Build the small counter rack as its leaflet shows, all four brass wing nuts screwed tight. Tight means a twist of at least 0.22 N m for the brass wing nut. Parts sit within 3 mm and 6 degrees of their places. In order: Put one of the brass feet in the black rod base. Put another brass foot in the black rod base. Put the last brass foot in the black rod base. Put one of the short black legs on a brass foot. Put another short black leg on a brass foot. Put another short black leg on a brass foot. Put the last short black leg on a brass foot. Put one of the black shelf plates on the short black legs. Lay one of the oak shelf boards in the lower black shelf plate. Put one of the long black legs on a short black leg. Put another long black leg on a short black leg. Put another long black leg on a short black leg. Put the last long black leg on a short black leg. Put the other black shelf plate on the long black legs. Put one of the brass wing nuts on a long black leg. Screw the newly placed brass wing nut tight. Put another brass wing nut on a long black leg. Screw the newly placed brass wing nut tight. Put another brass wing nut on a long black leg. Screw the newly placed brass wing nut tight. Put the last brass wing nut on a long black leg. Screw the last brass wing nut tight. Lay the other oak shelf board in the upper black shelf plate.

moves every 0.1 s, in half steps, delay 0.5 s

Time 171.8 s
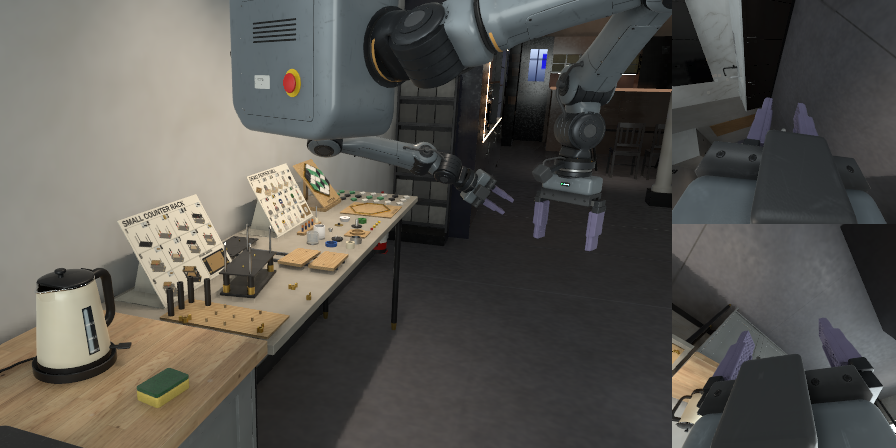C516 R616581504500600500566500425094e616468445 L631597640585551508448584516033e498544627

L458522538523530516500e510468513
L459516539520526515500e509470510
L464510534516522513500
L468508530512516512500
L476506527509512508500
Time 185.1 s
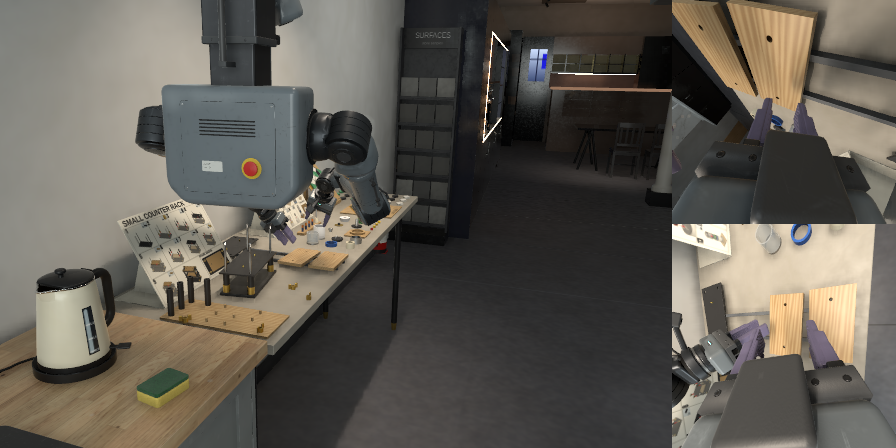C516 R485639743479581556592535484054e530595634 L461661753554580526422535552033e387571678

R497514503
R499504502
hold
R500502500
hold
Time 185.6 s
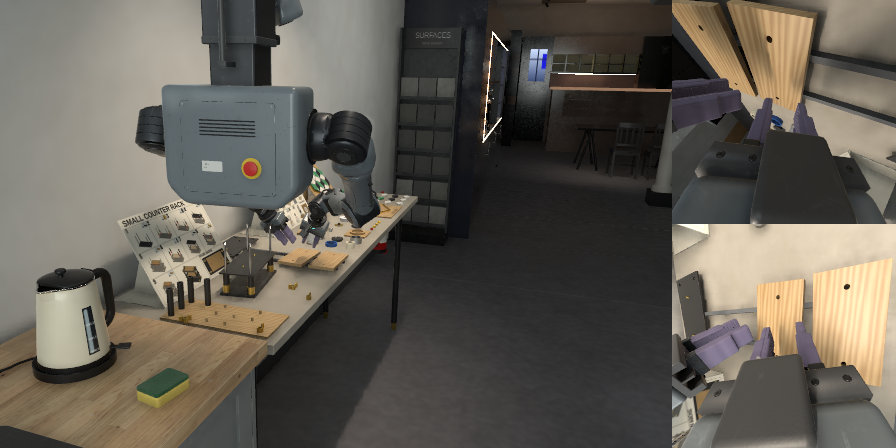C516 R479661745479581555592535484033e522596634 L461661753554580526422535552033e387571678

R500504500 L500504500
R499522502501502498500 L502524501
R497542501 L503544499499502497500
R496544498 L502546496
R498534499 L501536498
R499524502 L502524501
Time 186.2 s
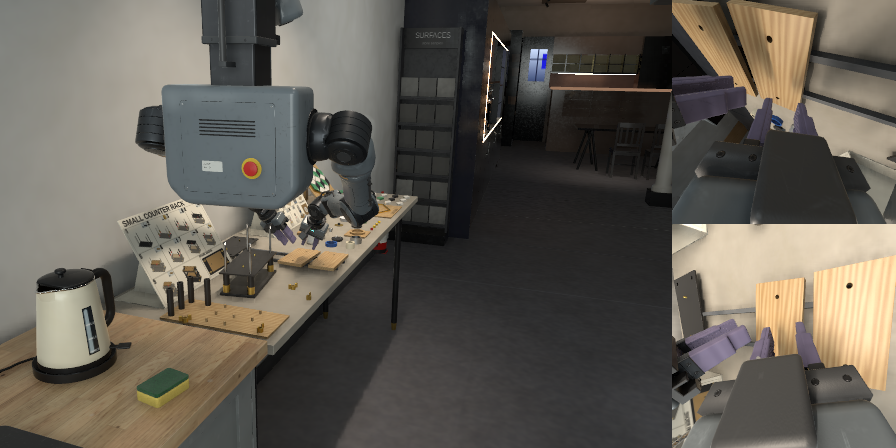C516 R479661745479581555592535484033e522596635 L461661753554580526422535552033e387571678

R499516502 L500518500
R493510501 L505510498
R490504502 L510504496
R491500505
L506500496
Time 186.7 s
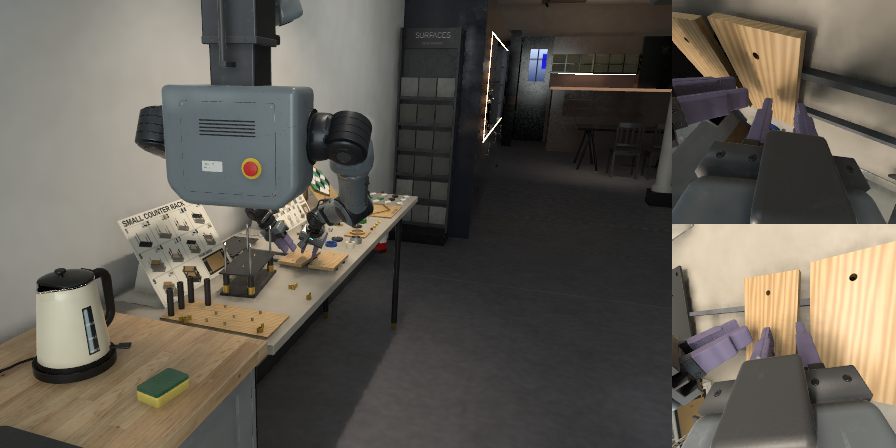C516 R479670745480581556593534483033e517596636 L462670753555580525423536552033e395576676

R493498501
hold
hold
R493498501 L508500497
R488498503 L513500495
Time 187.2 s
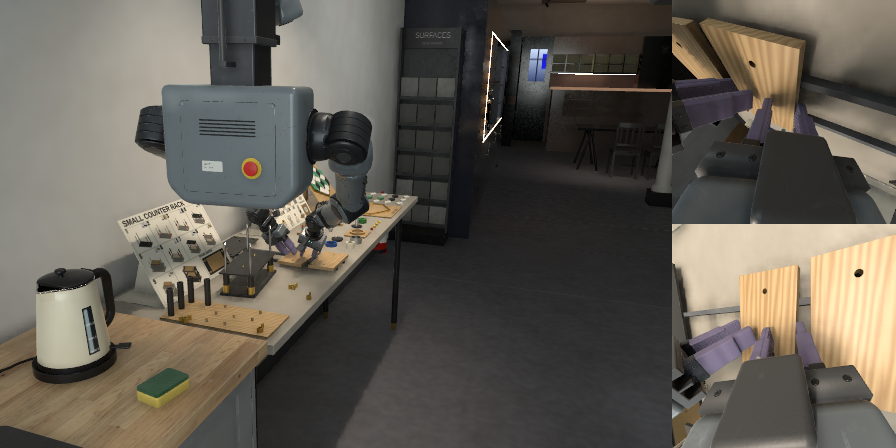C516 R478673746481581556593533483034e514594637 L462673753554580526423536552034e397578675

R482498506 L518500493
R481498505 L522500490
R479498504 L525498487
R476492505 L526492485
R474482504 L529484484
R472462503502496505507 L528466486498504495507
